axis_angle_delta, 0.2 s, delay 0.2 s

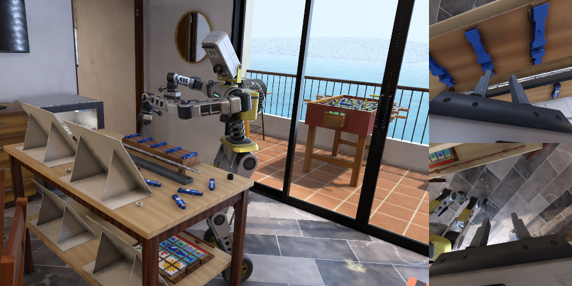R 299 -330 188, 0 0 -100, 51 -86 0, 46. L 529 -43 103, 17 10 -98, -3 99 10, 40. Base. Camera 782 1778 610, -34 -90 -29, -94 34 5

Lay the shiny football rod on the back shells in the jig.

right position: 0.0 0.0 0.0
left position: 1.8 4.6 0.3; rotation: 0.03 0.24 -0.97 32.3
base: 0.0 0.0 0.0
